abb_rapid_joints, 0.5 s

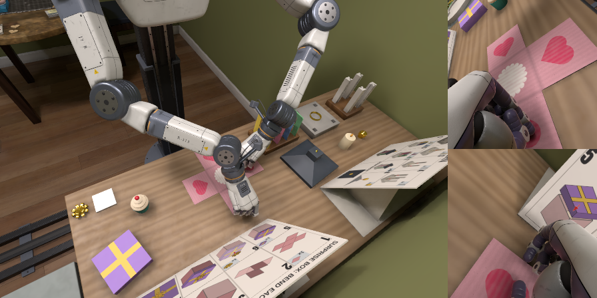R joints 36 4 -55 60 7 -56 48, 606 -6 5, -6 0 -100, 100 8 -6, 14, tips 17 26 106, 17 67 108, 6 43 74, -10 40 66, -21 39 60. L joints 59 35 -104 82 102 -27 -55, 467 88 11, 0 0 -100, -11 99 0, 0, tips 21 -44 81, 19 -38 120, 6 -44 74, -10 -40 66, -22 -39 60. Torso joints 842. Camera 796 -249 687, -48 36 -80, 50 86 8
T_ROB_R: MoveAbsJ [36.0,4.2,-55.3,59.7,7.2,-55.8,47.9], vmax, fine, tool0;
T_ROB_R: g_MoveTo 14.3;
T_ROB_R: Set_thumb [16.8,25.9,106.3];
T_ROB_R: Set_index [17.2,67.1,107.9];
T_ROB_R: Set_middle [6.1,43.3,74.3];
T_ROB_R: Set_ring [-9.7,39.9,66.2];
T_ROB_R: Set_little [-21.2,39.1,59.7];
T_ROB_L: MoveAbsJ [58.8,35.2,-104.1,81.8,101.8,-26.8,-54.5], vmax, fine, tool0;
T_ROB_L: g_MoveTo 0.0;
T_ROB_L: Set_thumb [21.1,-44.2,80.6];
T_ROB_L: Set_index [19.1,-37.9,119.5];
T_ROB_L: Set_middle [5.9,-43.6,74.3];
T_ROB_L: Set_ring [-9.9,-40.3,66.2];
T_ROB_L: Set_little [-22.5,-38.9,59.8];
Set_torso [842.5];

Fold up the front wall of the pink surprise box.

T_ROB_R: MoveAbsJ [35.6,4.8,-54.9,63.1,6.5,-59.0,49.2], vmax, fine, tool0;
T_ROB_R: g_MoveTo 13.3;
T_ROB_R: Set_thumb [17.0,25.8,107.0];
T_ROB_R: Set_index [17.3,65.0,107.3];
T_ROB_R: Set_middle [6.0,43.9,74.3];
T_ROB_R: Set_ring [-9.8,40.0,66.0];
T_ROB_R: Set_little [-21.4,39.1,59.7];
T_ROB_L: MoveAbsJ [58.5,35.1,-103.8,81.3,102.0,-26.8,-55.3], vmax, fine, tool0;
T_ROB_L: Set_thumb [21.7,-45.0,81.0];
T_ROB_L: Set_index [18.1,-42.2,121.7];
T_ROB_L: Set_middle [6.1,-43.7,75.0];
T_ROB_L: Set_ring [-9.9,-40.1,66.3];
T_ROB_L: Set_little [-22.1,-38.4,60.3];
